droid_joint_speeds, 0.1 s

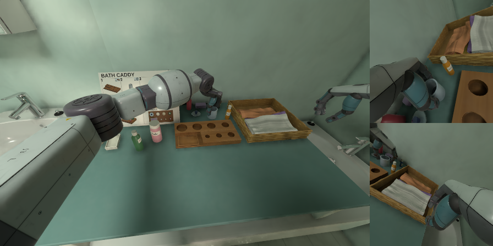R joints -19 80 60 107 81 -61 9, 616 -638 188, 5 0 -100, 100 0 5, 26, tips 22 35 153, 30 81 154, 6 82 155. L joints 111 5 -85 64 69 -53 17, 881 -243 53, 0 0 -100, -70 71 0, 52, tips 22 -20 153, 30 -94 155, 6 -93 154. Torso joints 371. Base. Head -6 41. Camera 239 -8 528, 75 -7 -66, -10 -100 0

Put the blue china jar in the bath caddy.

[0.00, 0.00, 0.00, 0.00, 0.00, 0.00, 0.00, 0.77, 0.000, 0.000, 0.000, 0.000, 0.000, 0.000, 0.000, 0.000, 0.000, 0.00, 0.00, 0.00, 0.00, 0.00, 0.00, 0.00, 0.69, -0.001, -0.029, -0.004, 0.001, 0.046, -0.004, 0.000, -0.012, -0.003, 0.000, 0.000, 0.000, 0.00, 0.00, 0.00]
